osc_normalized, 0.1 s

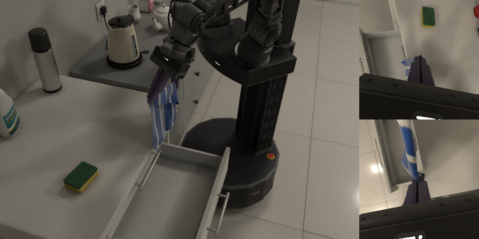R 486 257 1032, 22 22 -95, 71 -71 0, 2. L 635 407 1135, 50 0 -87, 32 -93 19, 2. Camera 963 1244 1807, -34 -68 -65, -89 45 0

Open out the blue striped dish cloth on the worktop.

[0.034, -0.039, -0.072, 0.000, 0.000, 0.000, 1.00, 0.058, -0.072, -0.086, 0.014, -0.014, -0.014, 0.99]
